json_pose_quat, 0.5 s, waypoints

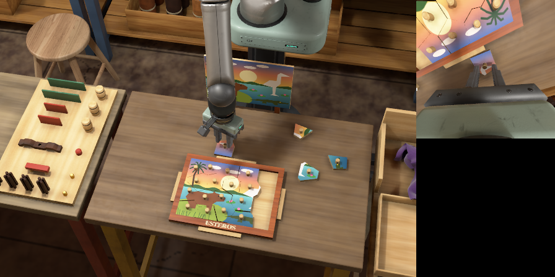R 521 -28 41, 0 0 -100, -34 -94 0, 28. Base. Camera 1502 222 1480, -55 -17 -81, -22 97 -5
{"arm": {"position": [0.521, -0.028, 0.041], "rotation": [0.002, -0.985, 0.173, 0.000], "gripper": 0.028}, "base": [0.000, 0.000, 0.000]}

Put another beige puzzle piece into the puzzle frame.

{"arm": {"position": [0.523, -0.025, 0.021], "rotation": [0.002, -0.985, 0.172, -0.001]}}
